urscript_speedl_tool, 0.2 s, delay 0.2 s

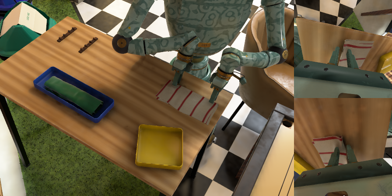R 218 1106 1068, -16 95 -26, 51 30 81, 24. L 377 1102 970, -17 95 -26, -51 -31 -80, 24. Base. Camera 1127, 5 75 65, 100 -7 0

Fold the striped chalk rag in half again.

speedl(in_tool([-0.012, 0.026, -0.089, -0.25, 0.00, 0.05]), a=5) # right
rq_move(184) # right
speedl(in_tool([0.036, -0.052, -0.087, 0.30, 0.01, 0.01]), a=5) # left
rq_move(177) # left
set_base([0.000, 0.000, 0.00])
